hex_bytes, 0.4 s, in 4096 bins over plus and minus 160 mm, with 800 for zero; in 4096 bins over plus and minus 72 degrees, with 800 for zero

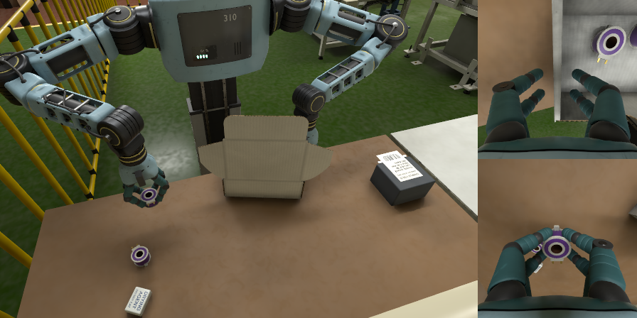R -247 560 442, 0 100 -1, 92 0 39, 12, tips 20 -14 129, 19 14 129, -19 20 131, -19 -22 131. L 173 634 625, 0 100 -8, -100 0 7, 41, tips 18 29 131, 19 -28 131, -19 -29 131, -19 29 131. Base. Camera 696, -2 70 71, 100 3 0

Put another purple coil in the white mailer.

8048007FE800800800FFF8008008008008008008008008008008008007FC7FB804800800800C758007677FD8008A57FE80089E7FF8007627FF800800800
